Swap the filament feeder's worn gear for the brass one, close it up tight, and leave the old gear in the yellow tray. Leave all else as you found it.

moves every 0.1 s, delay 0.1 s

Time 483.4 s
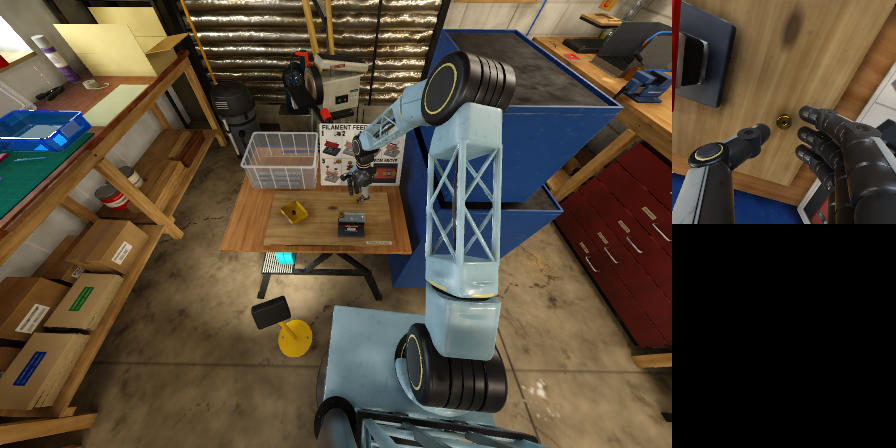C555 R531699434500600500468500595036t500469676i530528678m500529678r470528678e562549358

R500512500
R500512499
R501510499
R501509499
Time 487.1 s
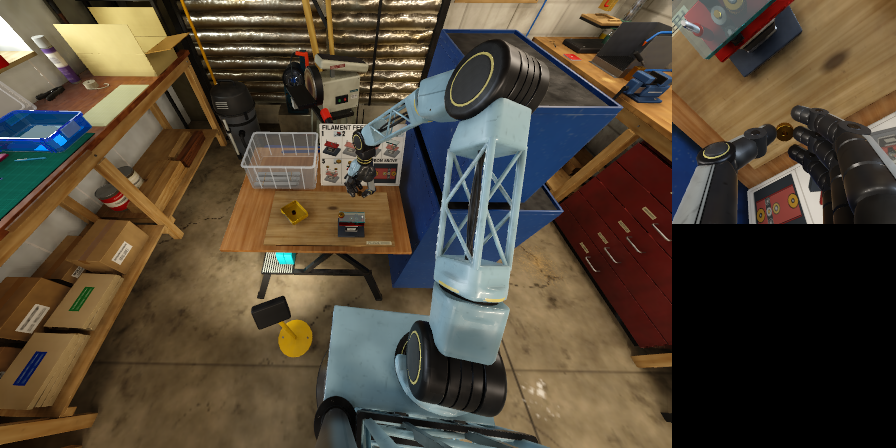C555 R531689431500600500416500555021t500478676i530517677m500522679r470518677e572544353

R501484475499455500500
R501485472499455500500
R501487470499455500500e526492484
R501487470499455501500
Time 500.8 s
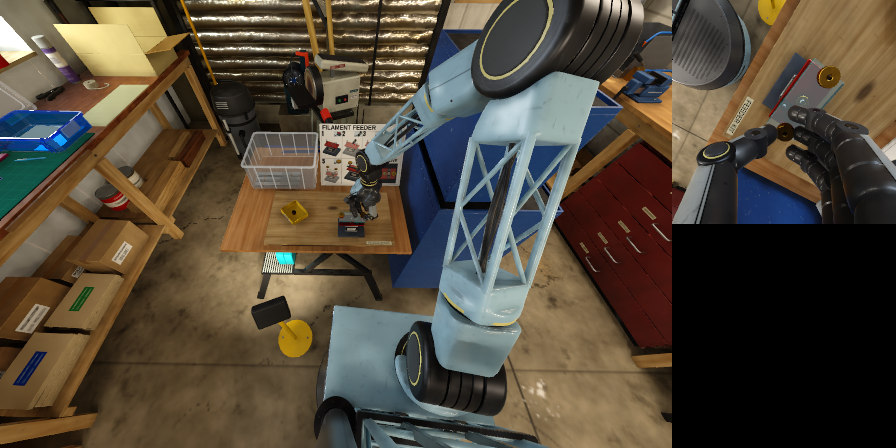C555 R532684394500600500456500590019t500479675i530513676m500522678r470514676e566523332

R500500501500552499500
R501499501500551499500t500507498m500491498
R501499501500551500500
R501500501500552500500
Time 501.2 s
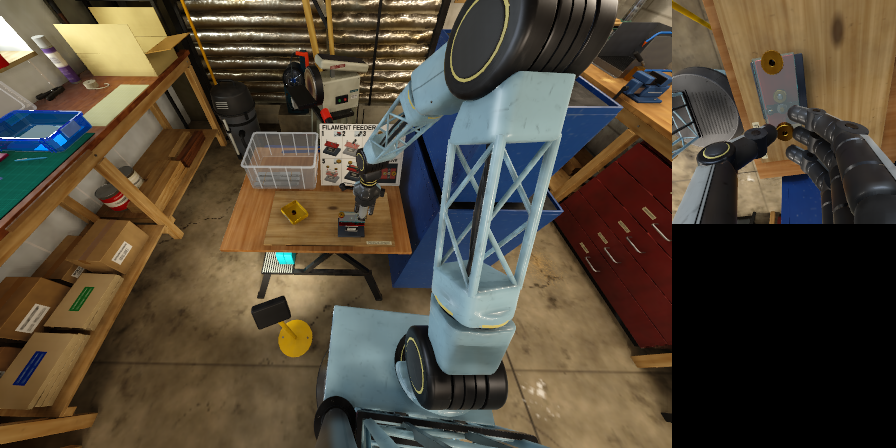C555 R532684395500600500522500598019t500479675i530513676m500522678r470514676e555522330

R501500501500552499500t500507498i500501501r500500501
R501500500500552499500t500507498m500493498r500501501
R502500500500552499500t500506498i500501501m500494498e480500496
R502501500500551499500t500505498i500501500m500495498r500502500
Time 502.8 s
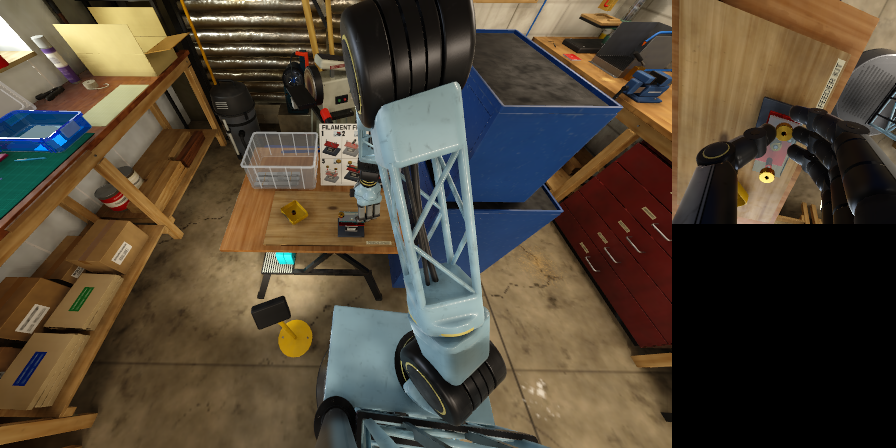C555 R532684395500600500527500404020t500477676i530516677m500521678r470516677e521524324

Rt500502500m500498500
Rt500501500m500501500
Rt500499500
Ri500501500m500501500r500501500
Rt500499500i500502500m500501500r500502500
Rt500498500i500503500m500503500r500503500
Rt500494499i500508500m500506499r500508500
Rt500492500i500510501m500506500r500509501
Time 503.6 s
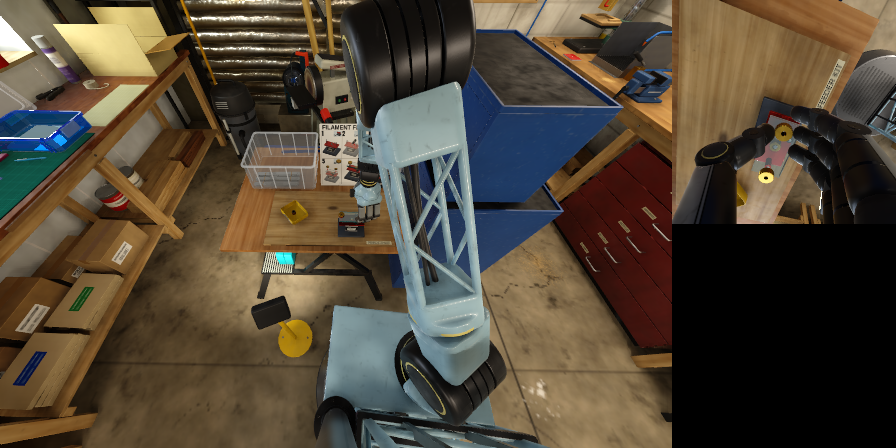C555 R532684395500600500527500404024t500476676i530517677m500523678r470518677e521524324

Rt500495500m500504500r500508501
Ri500505501
hold
hold
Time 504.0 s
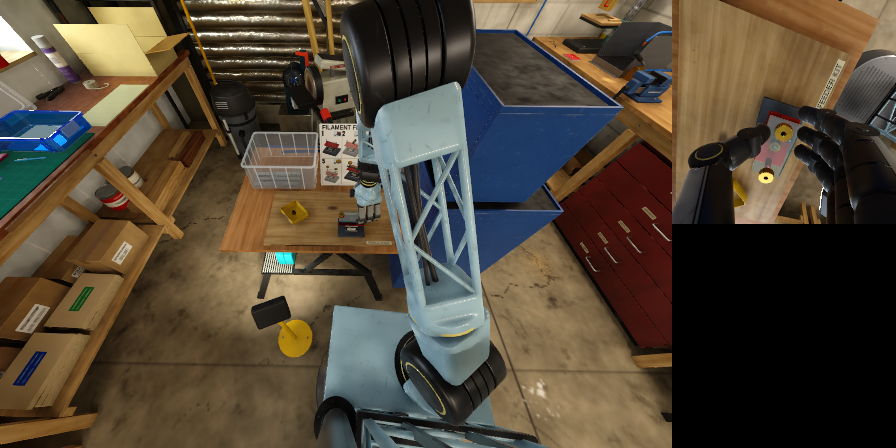C555 R532684395500600500527500404036t500469676i530527678m500529678r470528678e521524324

R500499500i500501500r500501500
R500497500500499500500
R500497500500482500500
R500499499500462500500e521495503
R501500500500451500500
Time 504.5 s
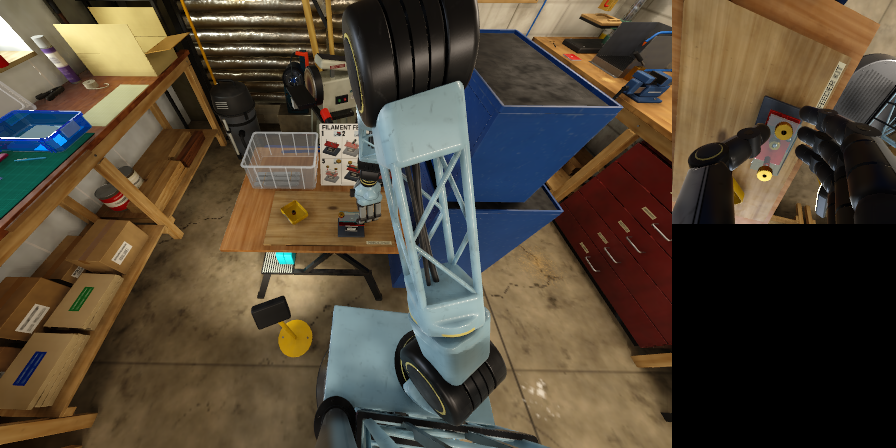C555 R532683395500600500537500407036t500469676i530528678m500529678r470528678e523523324

R501500500500448500500
R500499500500448500500
R500499500500448501500
R500500500500449501500
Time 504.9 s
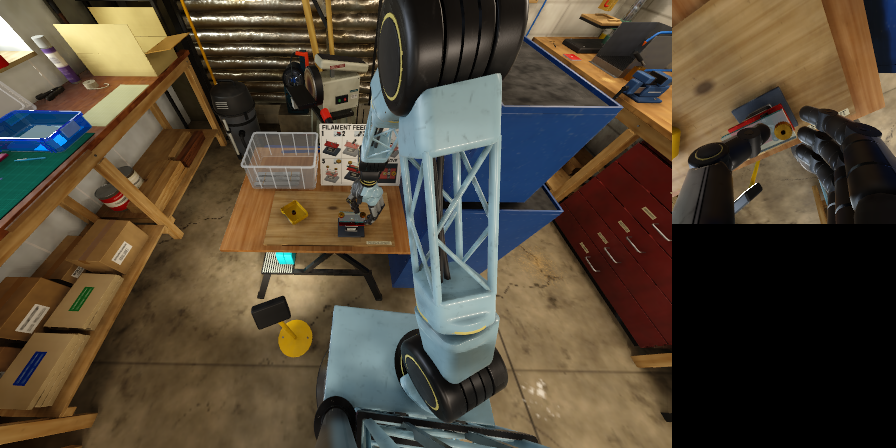C555 R532683395501600500591500458036t500469676i530528678m500529678r470528678e533521325

R500500500500449500500
R500500500500448500500
R500500500499448500500
R501500500499449500500
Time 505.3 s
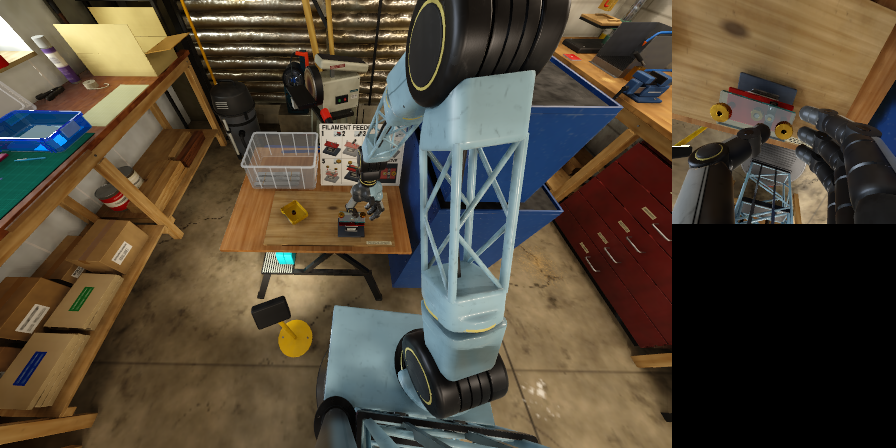C555 R532683395500600500594500534036t500469676i530528678m500529678r470528678e542521327

R500500500500449501500
R501500500500448501500e528501505
R501500500500448501500
R500500500500449500500
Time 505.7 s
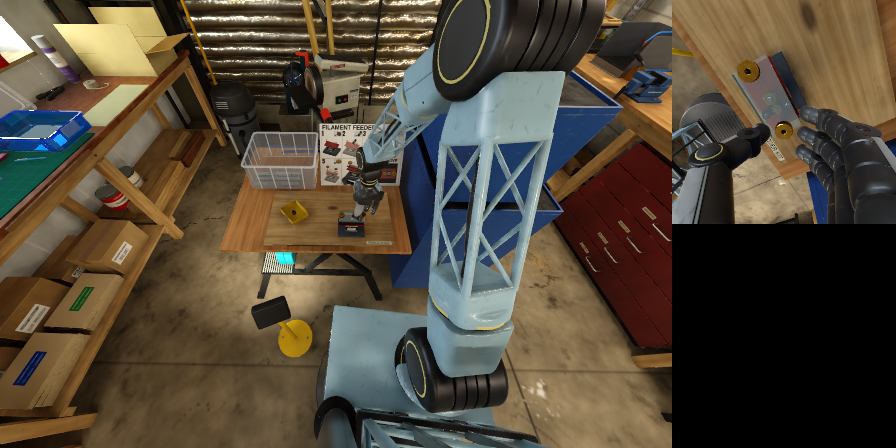C555 R532683395500600500543500590036t500469676i530528678m500529678r470528678e552521329

R500500499500449500500
R500500499500448500500
R501500500499448500500
R500500500499449500500
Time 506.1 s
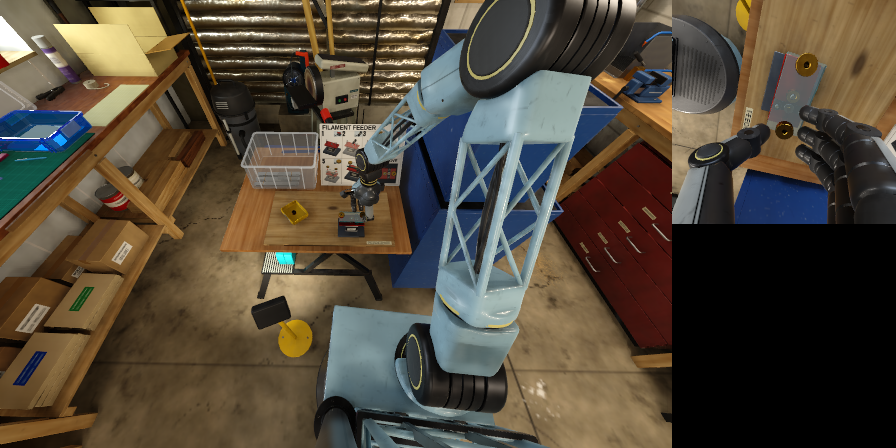C555 R532683395500600500477500597036t500469676i530528678m500529678r470528678e562522331

R500500500500449501500
R501500500500449501500e529508505
R501500500500449500500
R501500501500450500500
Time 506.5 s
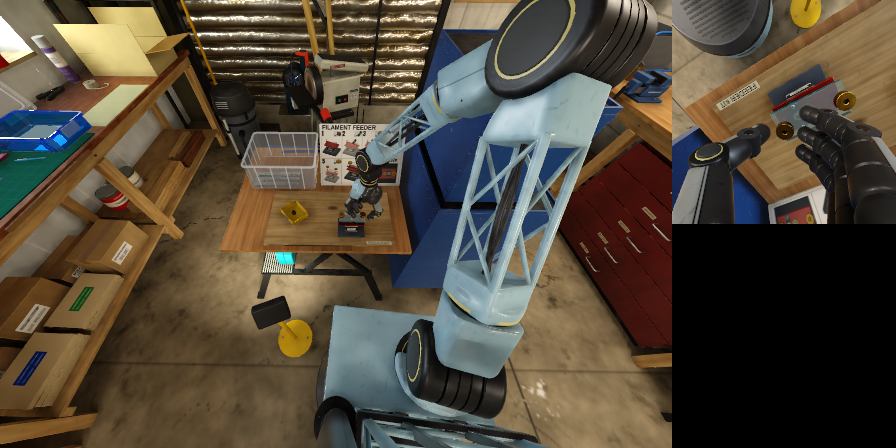C555 R532683395500600500411500545036t500469676i530528678m500529678r470528678e572525333

R500500500500451500500
R500500500500451500500
R500501500500451500500
R499501500500451500500e529515507
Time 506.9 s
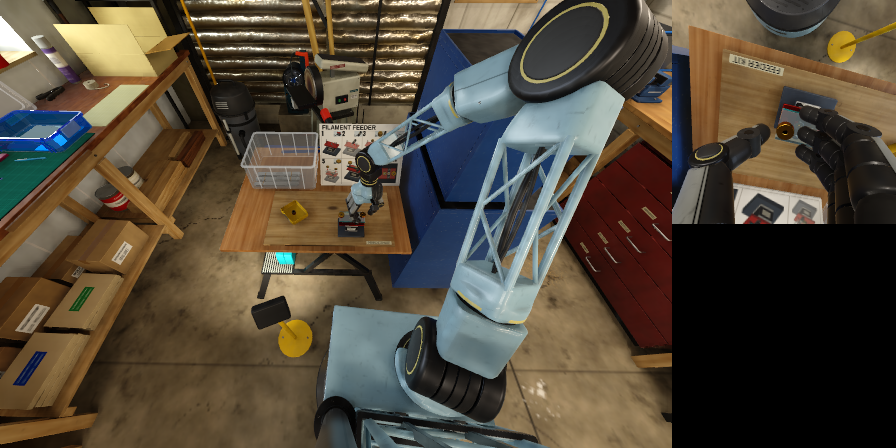C555 R532683395500600500404500472036t500469676i530528678m500529678r470528678e583529335

R500501500499451500500
R500502501499451500500
R499503500500454501500t500502500i500498500m500498500r500498500
R499502499500471501500t500505500i500495500m500495500r500495500
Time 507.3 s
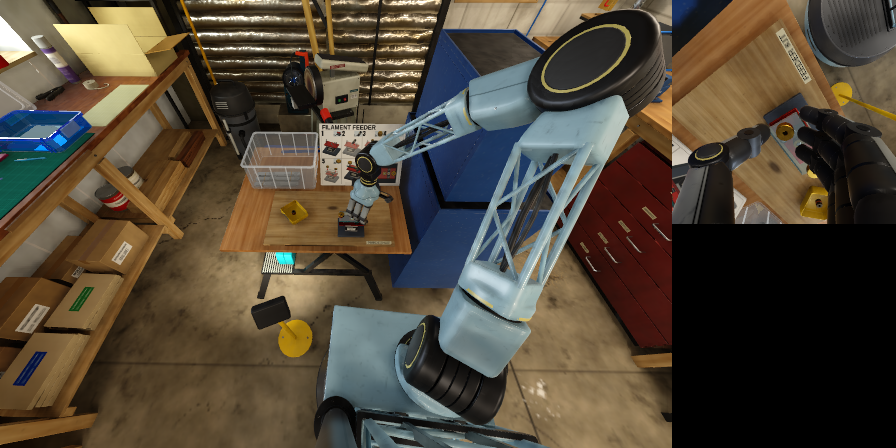C555 R532683395501600499448500415036t500469676i530528678m500529678r470528678e594535339

R501500499500490500500i500495500m500495500r500495500
Rt500505500i500495500m500495500r500495500
R499500500t500505500i500495500m500495500r500495500
Rt500505500i500496500m500495500r500496500
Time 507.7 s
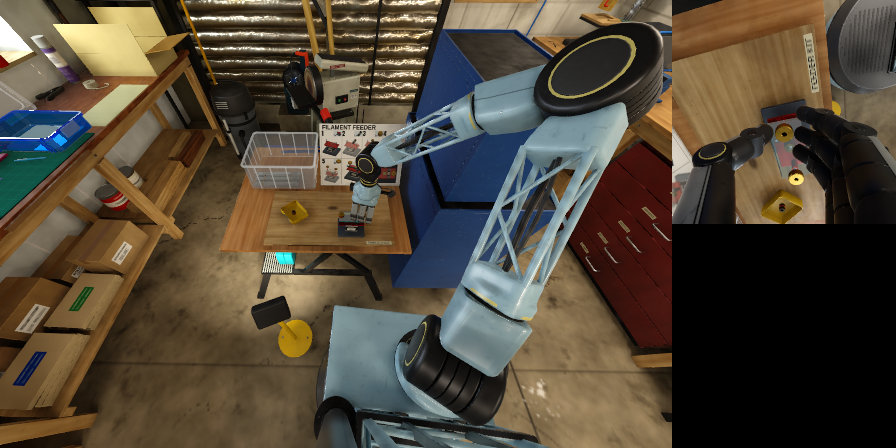C555 R532684395500600500472500404027t500474676i530523678m500524678r470523678e598538339

Rt500503499i500498499m500498499r500498499
Rt500506498i500498499m500497499r500498499
Rt500510496i500496498m500494498r500496498
R500500500
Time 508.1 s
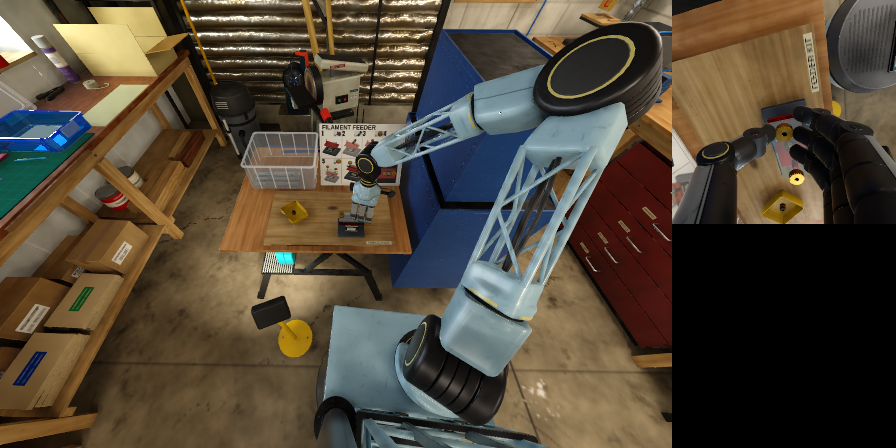C555 R532684395500600500471500404021t500478675i530519677m500522678r470519677e598538340

R500500500500503500500t500510497i500496499m500492498r500496499
R500500499500519500500
R500500499500537500500
R499500498500547500500i500499500m500491497r500499500
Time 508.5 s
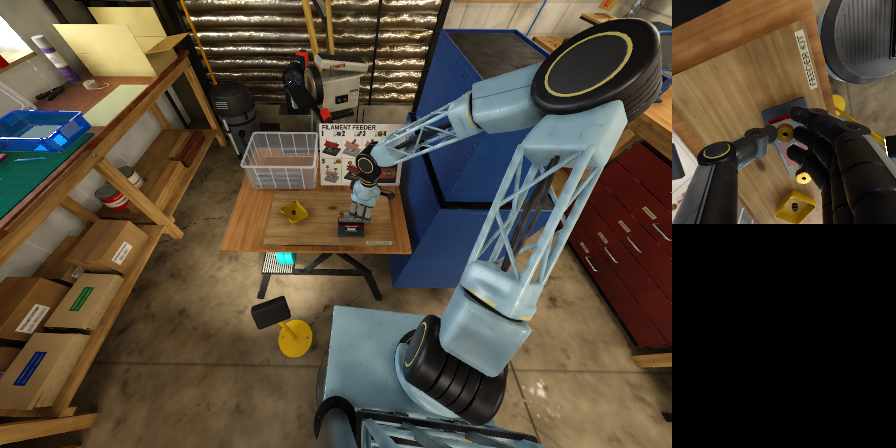C555 R532684395500600500453500412020t500479675i530515676m500522678r470515676e596537339

R500500499500550500500r500499500
R499500499500550500500
R499499500500549500500t500508497
R500499500500550500500m500492498e476490495
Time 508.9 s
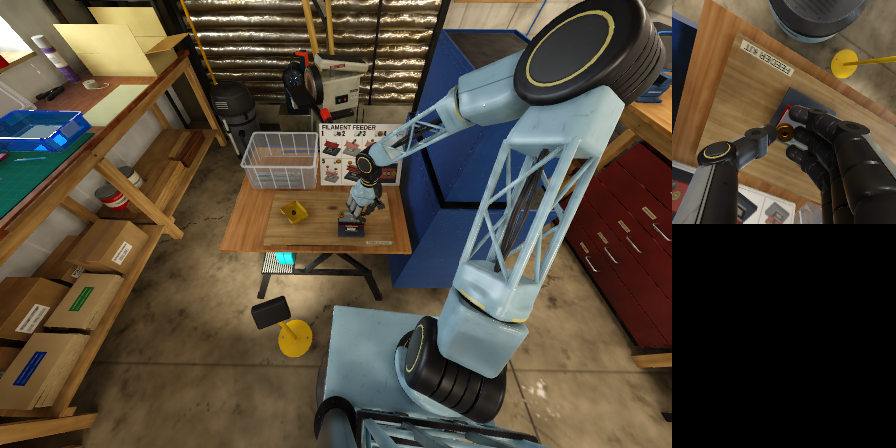C555 R532684395500600500406500466019t500479675i530514676m500522678r470514676e585530337

R500500500500551499500t500507498r500501501
R500499500500552499500t500506498i500501501
R499499501500552500500
R500500501500552500500t500505498m500492498
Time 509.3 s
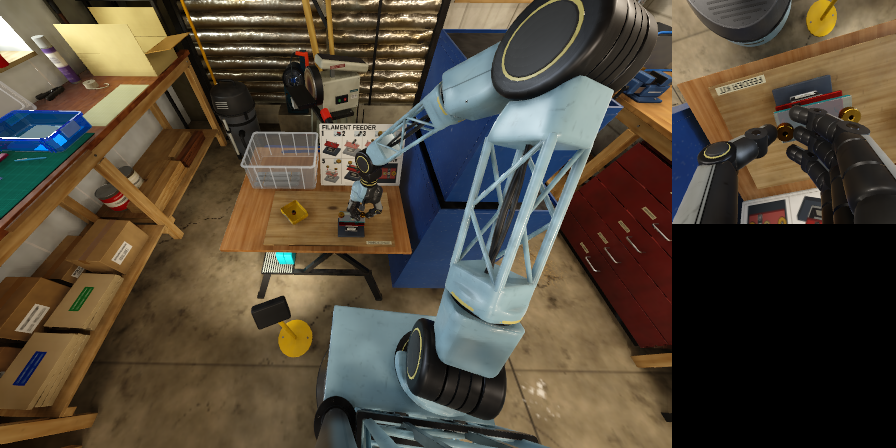C555 R532684395500600500409500541020t500479675i530515676m500522678r470515677e574526334

R500500501500551500500i500501500m500494498r500501500
R500499501500551499500t500504498
R500499501500552499500t500504499e478495496
R500500501500552500500t500505498m500493498
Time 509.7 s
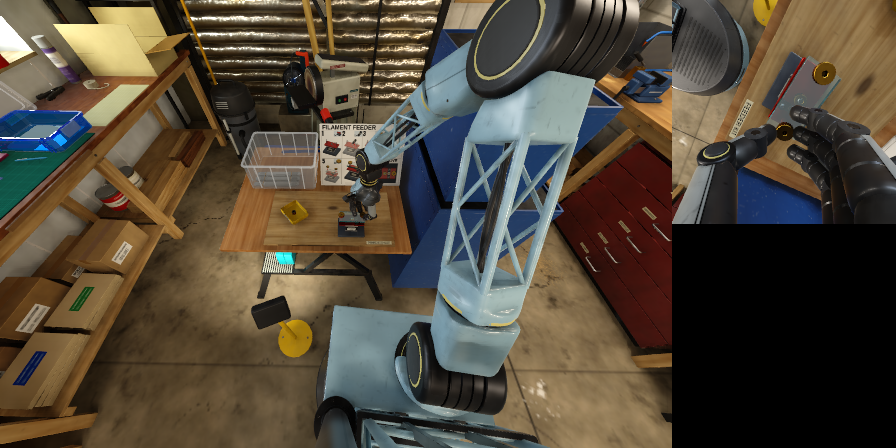C555 R532684395500600499463501593020t500478675i530516677m500522678r470516677e563523332

R501500500501552500500t500508498i500499500m500493498r500499500
R501500500500552499500t500509497
R501500500500552499500
R501500500500551500500t500507498
